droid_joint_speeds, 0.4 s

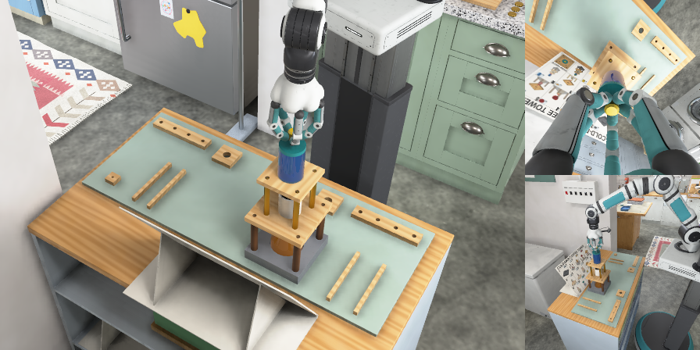R joints -32 33 83 -2 64 -53, 576 318 400, 1 -3 -100, 7 100 -2, 16, tips 0 -15 146, 13 -5 146, 9 12 146, -11 14 146, -16 -6 146. Torso joints 933. Base. Camera 1360 1018 1333, -50 -50 -71, -72 69 2

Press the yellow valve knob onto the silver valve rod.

[0.00, 0.00, 0.01, 0.00, -0.01, 0.00, 0.99, 0.000, 0.000, 0.000, 0.000, 0.000, 0.000, 0.000, 0.000, 0.000, 0.000, 0.000, 0.000, 0.000, 0.000, 0.000, 0.000, 0.000, 0.000, 0.000]
